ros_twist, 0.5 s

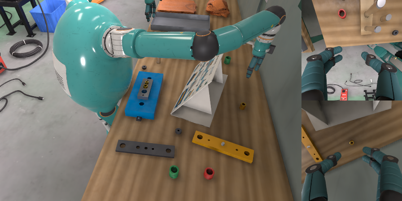R 440 -569 221, -1 0 -100, 96 29 -1, 51, tips 0 -34 145, 12 34 147, -12 33 146. L 415 140 212, 0 -1 -100, -82 -58 1, 45, tips 0 32 145, 12 -31 147, -12 -30 147. Base. Camera -335 -911 784, 41 57 -71, 81 -59 -1

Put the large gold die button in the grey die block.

right_twist: {linear: {x: 0.002, y: -0.041, z: -0.192}, angular: {x: 0.00, y: 0.00, z: -0.05}}
right_gripper: {position: 0.051}
right_thumb: {thumb_x: 0.000, thumb_y: 0.000, thumb_z: 0.000}
right_index: {index_x: 0.000, index_y: 0.000, index_z: 0.000}
right_middle: {middle_x: 0.000, middle_y: 0.000, middle_z: 0.000}
left_twist: {linear: {x: 0.000, y: 0.000, z: 0.000}, angular: {x: 0.00, y: 0.00, z: 0.00}}
left_gripper: {position: 0.045}
left_thumb: {thumb_x: 0.000, thumb_y: 0.000, thumb_z: 0.000}
left_index: {index_x: 0.000, index_y: 0.000, index_z: 0.000}
left_middle: {middle_x: 0.000, middle_y: 0.000, middle_z: 0.000}
cmd_vel: {linear: {x: 0.000, y: 0.000}, angular: {z: 0.000}}
